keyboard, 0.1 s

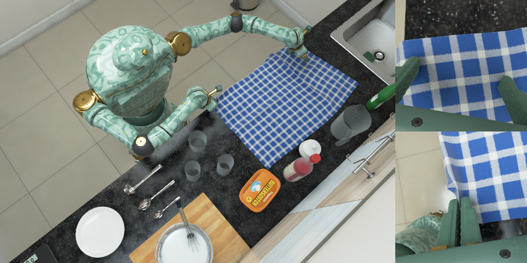R 70 1258 595, 39 86 33, 64 0 -76, 3. L 508 1256 866, 44 87 23, 49 -1 -87, 99. Camera 1280, -1 94 33, 100 1 0

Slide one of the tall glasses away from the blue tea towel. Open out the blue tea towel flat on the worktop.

R> x3 L> d8 f1 w2 e1
